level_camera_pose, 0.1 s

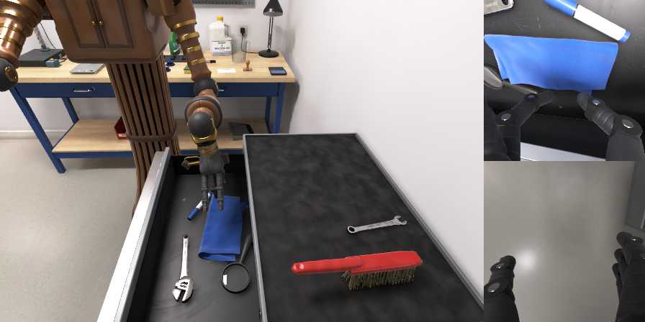R -686 393 394, 0 100 0, 100 0 6, 126, tips 0 -75 145, 23 74 147, 0 74 147, -23 74 147. L -57 600 577, 23 95 -22, 14 19 97, 30, tips 0 26 144, 23 -102 129, 0 -22 145, -23 -98 133. Camera 708, 1 63 77, 100 -2 0
R328598349500600500600500506126t500500500i500500500m500500500r500500500 L486650394523595478514519597030t500500500i500500500m500500500r500500500

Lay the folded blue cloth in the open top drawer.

L491657402535592481515514598020t500493498i500502502m500509498r500497497
